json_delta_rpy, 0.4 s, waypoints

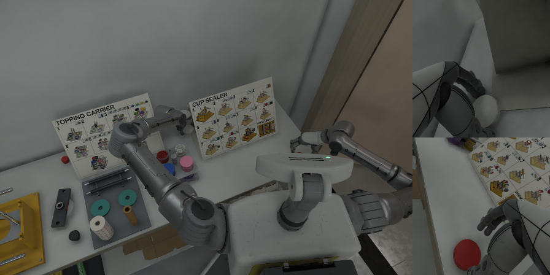R 510 -283 53, 1 1 -100, 49 87 1, 66, tips 12 10 134, 26 92 135, 7 92 135, -10 43 71. L 734 248 16, -1 -5 -100, -69 72 -3, 65, tips 12 -10 133, 26 -91 136, 7 -92 136, -11 -44 71. Base. Camera -190 231 1203, 59 -5 -81, -9 -100 -1

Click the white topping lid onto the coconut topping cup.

{"right": {"position": {"x": 0.3, "y": 0.2, "z": 0.1}, "thumb": {"thumb_x": -0.4, "thumb_y": -0.3, "thumb_z": 0.0}, "index": {"index_x": 0.0, "index_y": -0.7, "index_z": 0.0}, "middle": {"middle_x": 0.0, "middle_y": -0.6, "middle_z": 0.0}, "ring": {"ring_x": 0.0, "ring_y": 0.1, "ring_z": -0.3}}, "left": {"position": {"x": -1.2, "y": 0.0, "z": -3.8}, "rotation": {"roll": -0.3, "pitch": -0.1, "yaw": 0.1}, "grip": 0.43, "thumb": {"thumb_x": 1.0, "thumb_y": -5.5, "thumb_z": 1.0}, "index": {"index_x": 0.0, "index_y": 5.0, "index_z": 0.0}, "middle": {"middle_x": 0.0, "middle_y": 5.9, "middle_z": 0.0}, "ring": {"ring_x": 0.0, "ring_y": 0.0, "ring_z": 0.1}}, "base": {"forward": 0.1, "left": -0.1, "turn_left": 0.0}}
